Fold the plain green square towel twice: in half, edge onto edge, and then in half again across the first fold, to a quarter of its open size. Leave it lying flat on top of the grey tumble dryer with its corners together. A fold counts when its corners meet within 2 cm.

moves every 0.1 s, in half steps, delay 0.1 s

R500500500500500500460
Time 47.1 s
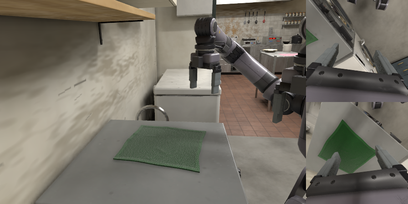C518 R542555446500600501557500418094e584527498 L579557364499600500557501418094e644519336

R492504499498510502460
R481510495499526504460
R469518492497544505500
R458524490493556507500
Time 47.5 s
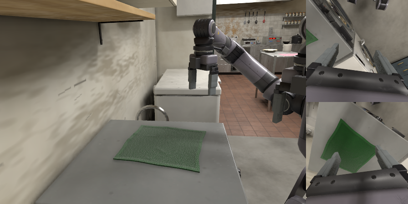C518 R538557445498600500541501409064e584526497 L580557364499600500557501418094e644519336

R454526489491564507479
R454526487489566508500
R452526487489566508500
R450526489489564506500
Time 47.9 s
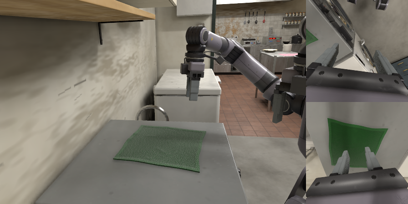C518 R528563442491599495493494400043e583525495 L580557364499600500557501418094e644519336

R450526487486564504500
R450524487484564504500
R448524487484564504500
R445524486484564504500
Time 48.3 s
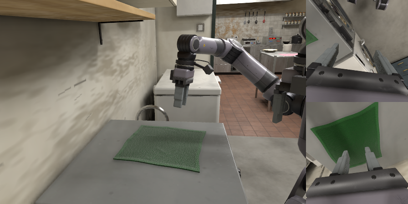C518 R517568440484598491447484416043e580524491 L580557364499600500557501418094e644519336

R445526486482564503500
R445524486480564503500
R443524486480564501500
R443524486480562501500
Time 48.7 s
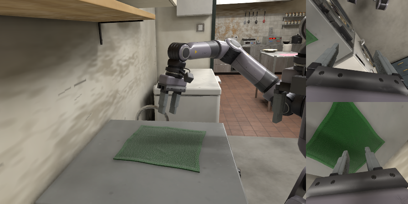C518 R505574436477597487415474453043e576524486 L580557364499600500557501418094e644519336

R443524486478562499500
R443524486476562499500
R441524486476562499500
R441526484476562499500
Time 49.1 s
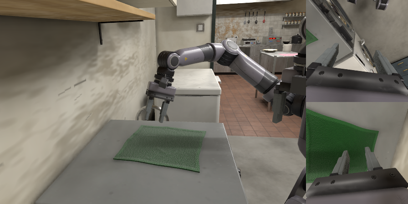C518 R494579434472594483405471495043e572525481 L580557364499600500557501418094e644519336

R441526486473560498500
R443526486471558498500
R441530484471558496500
R441532484471560496500
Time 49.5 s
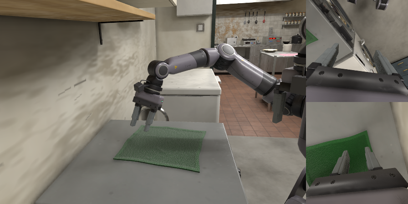C518 R479586430464591479416478549043e565529471 L580557364499600500557501418094e644519336

R441538484471556496500
R445542486471550496500
R452544489475544496500
R460540492481534497500
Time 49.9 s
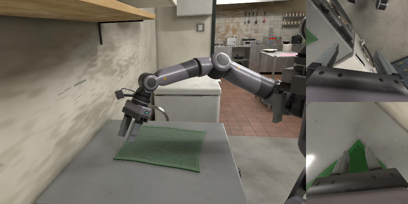C518 R469594427459588476438493578043e560535465 L579557364499600500557501418094e644519336

R475528494488522498500
hold
hold
R500500500
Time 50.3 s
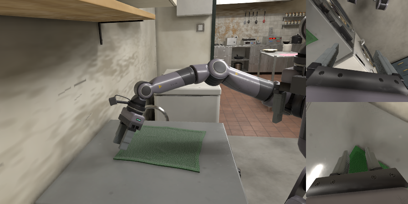C518 R464599426457587475449500586043e557541461 L580557364499600500557501418094e644519336

R500502500500500500500
R500504500
R504518499500496500500
R504534499500494500500
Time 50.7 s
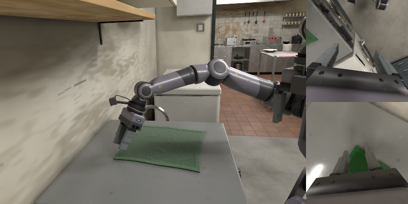C518 R464600426457587475449500586043e557541461 L580557364499600500557501418094e644519336

R502536498500496500500
R502528498
R502516500
R500508502
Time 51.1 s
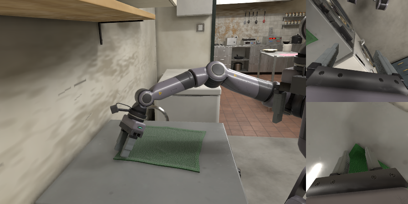C518 R465607426458587474447500585043e556543462 L579557364499600500557501418094e644519336

R500506500
R500508500
R500508500
R500508500
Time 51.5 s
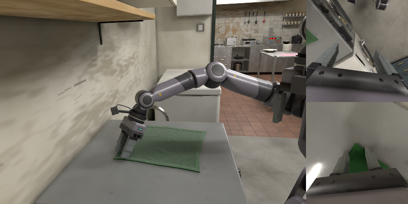C518 R465608426458587473447500585043e556544462 L580557364499600500557501418094e644519336

hold
hold
R500508500500500500494
hold
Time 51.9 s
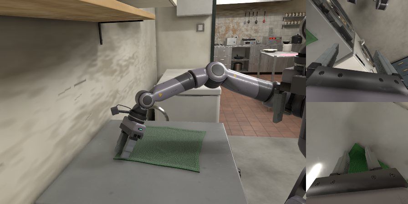C518 R465608426457586473447500585043e556544462 L580557364499600500557501418094e644519336

hold
hold
R500508500502500498494
hold
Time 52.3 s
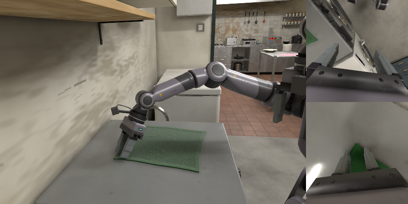C518 R465608426457586473447500585032e556544462 L580557364499600500557501418094e644519336

R500508500500498500494
hold
R500508502500500498494
hold
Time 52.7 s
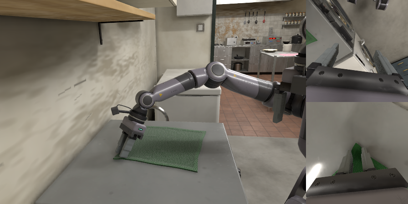C518 R465608426457586473447500585021e556544463 L580557364499600500557501418094e644519336

R500508500502500498494
hold
R500508500502500500495
hold
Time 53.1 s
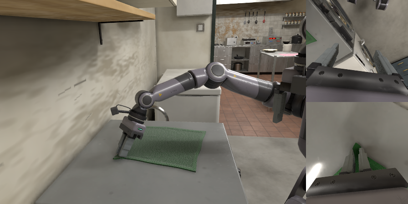C518 R465608426457586473447500585010e556544462 L580557364499600500557501418094e644519336

R500508500500500500497
hold
R500508502500500498497
hold
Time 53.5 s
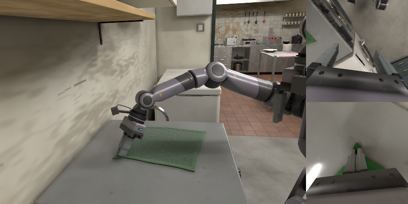C518 R465608426457586473447500585000e556544463 L580557364499600500557501418094e644519336

hold
hold
hold
hold
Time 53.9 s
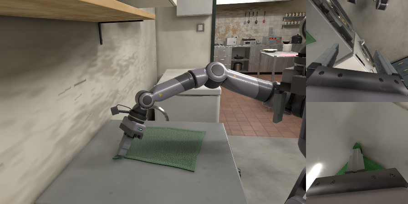C518 R465608426457586473447500585000e556544463 L580557364499600500557501418094e644519336

hold
hold
hold
hold
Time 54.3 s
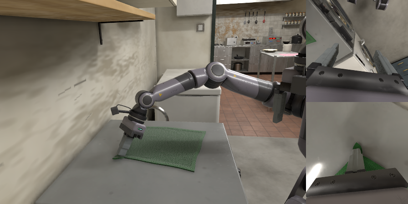C518 R465608426457586473447500585000e556544463 L580557364499600500557501418094e644519336

hold
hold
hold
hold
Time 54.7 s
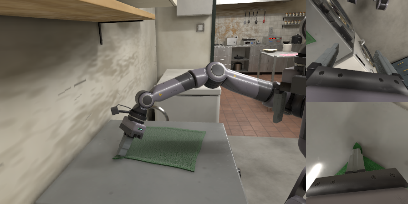C518 R465608426457586473447500585000e556544463 L580557364499600500557501418094e644519336

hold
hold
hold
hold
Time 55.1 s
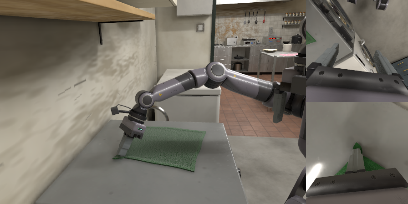C518 R465608426457586473447500585000e556544463 L580557364499600500557501418094e644519336

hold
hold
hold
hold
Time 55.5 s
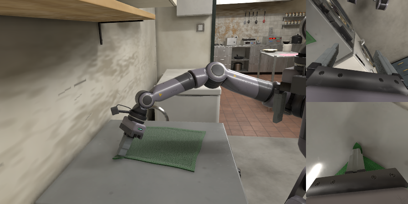C518 R465608426457586473447500585000e556544463 L580557364499600500557501418094e644519336

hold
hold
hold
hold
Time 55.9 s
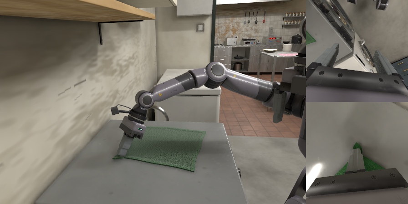C518 R465608426457586473447500585000e556544463 L580557364499600500557501418094e644519336

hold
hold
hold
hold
